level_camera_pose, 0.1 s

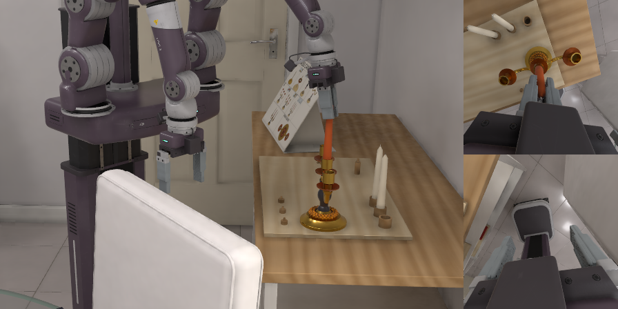R -105 555 1459, 0 100 0, -70 0 -71, 94. L 255 440 1653, 18 98 -11, -54 0 -84, 15. Base. Camera 751, 1 32 95, 100 -2 0
R474639615500600500430500429094 L564610663518598489446500416015 B500500500

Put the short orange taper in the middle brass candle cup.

L564610663517598489446500416040
